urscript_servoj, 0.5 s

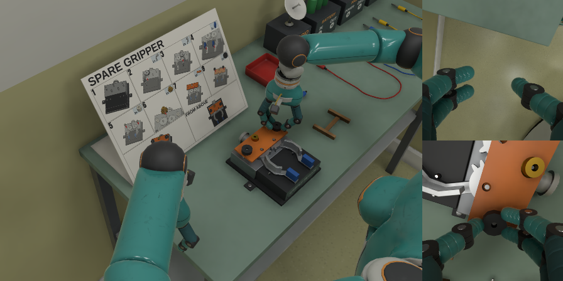R joints 81 47 -58 95 79 -96 39, 498 -132 82, 0 0 -100, 92 39 0, 17, tips 0 -18 145, 12 17 146, -12 16 146. L joints 92 87 -77 116 -82 81 -118, 420 307 139, 0 0 -100, -98 -22 0, 40, tips 0 29 145, 12 -28 147, -12 -28 146. Torso joints 462. Base. Camera 79 566 915, 45 -48 -75, -71 -71 3
servoj([1.4078, 0.8200, -1.0112, 1.6531, 1.3843, -1.6798, 0.6833]) # right
rq_move(220) # right
set_thumb([0.000, -0.018, 0.145]) # right
set_index([0.012, 0.017, 0.146]) # right
set_middle([-0.012, 0.016, 0.146]) # right
servoj([1.6048, 1.5133, -1.3412, 2.0253, -1.4243, 1.4197, -2.0577]) # left
rq_move(174) # left
set_thumb([0.000, 0.029, 0.145]) # left
set_index([0.012, -0.028, 0.147]) # left
set_middle([-0.012, -0.028, 0.146]) # left
set_torso([0.462])
set_base([0.000, 0.000, 0.0000])

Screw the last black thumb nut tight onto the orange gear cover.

servoj([1.3596, 0.7836, -0.9425, 1.6450, 1.3357, -1.7287, 1.8090]) # right
rq_move(250) # right
set_thumb([0.000, -0.006, 0.140]) # right
set_index([0.012, 0.008, 0.143]) # right
set_middle([-0.012, 0.008, 0.143]) # right
servoj([1.5993, 1.5097, -1.3448, 2.0217, -1.4263, 1.4162, -2.0599]) # left
rq_move(173) # left
set_index([0.012, -0.028, 0.146]) # left
set_torso([0.463])
